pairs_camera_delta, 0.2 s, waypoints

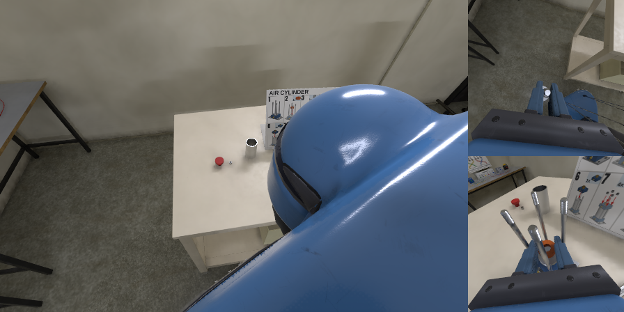R 280 51 966, -71 -12 69, 59 -64 50, 33. L -503 472 524, -13 6 99, 98 -17 13, 15. Base. Head -48 52. Camera 877, 0 -62 -79

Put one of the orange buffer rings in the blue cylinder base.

R: position x=+0 y=+1 z=+2 rotation rx=+0.0 ry=+0.1 rz=-0.1 grip=-10 | L: position x=+0 y=+0 z=-1 rotation rx=+0.0 ry=+0.0 rz=+0.0 grip=-15 | base forward=+0 left=+0 turn_left=+0.0 | head pan=+0.1 tilt=+0.0
